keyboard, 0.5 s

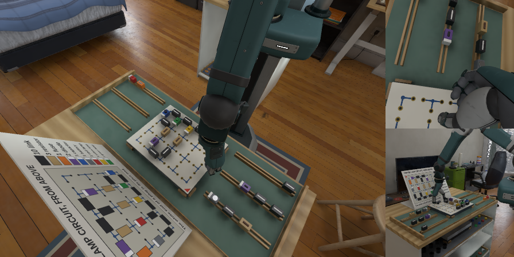R 69 500 264, -19 80 57, 25 60 -76, 15, tips 15 43 123, 23 71 100, 5 74 105. Base. Camera 599, 4 83 56, 100 -5 0

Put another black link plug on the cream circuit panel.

> d24 r1 s51 e18
